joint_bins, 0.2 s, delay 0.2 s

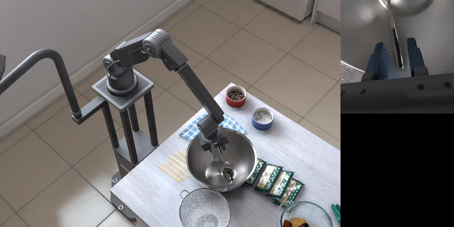R joints -4 41 91 22 46 22, 483 36 109, 4 27 -96, -54 -80 -25, 32. Camera 1094 -723 1555, -46 41 -79, 72 69 -6

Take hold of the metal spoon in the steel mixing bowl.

127 131 127 129 126 128 73
